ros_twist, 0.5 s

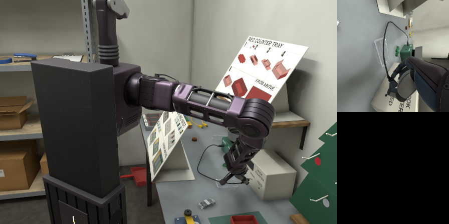R 331 -417 65, 34 -49 -80, 77 64 -7, 3, tips 11 27 91, 15 47 92, 6 38 53, -8 36 46, -18 35 43. Base. Camera -616 -605 705, 81 46 -35, 50 -87 1

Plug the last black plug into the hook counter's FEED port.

twist: {linear: {x: 0.006, y: -0.051, z: -0.062}, angular: {x: 0.20, y: 0.11, z: -0.17}}
gripper: {position: 0.000}
thumb: {thumb_x: 0.000, thumb_y: 0.000, thumb_z: 0.000}
index: {index_x: 0.000, index_y: 0.000, index_z: 0.000}
middle: {middle_x: 0.000, middle_y: 0.000, middle_z: 0.000}
ring: {ring_x: 0.000, ring_y: 0.000, ring_z: 0.000}
little: {little_x: 0.000, little_y: 0.000, little_z: 0.000}
cmd_vel: {linear: {x: 0.000, y: 0.000}, angular: {z: 0.000}}
